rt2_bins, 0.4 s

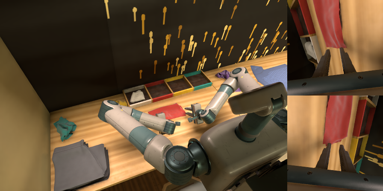R 516 -141 59, 73 -4 -68, 68 -7 73, 26. L 528 108 63, 72 -4 -70, -69 7 -72, 30. Base. Camera -119 447 1097, 63 -25 -73, -37 -93 -1

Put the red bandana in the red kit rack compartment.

0 122 119 142 156 145 99 194 130 124 144 154 159 97 182 128 128 128
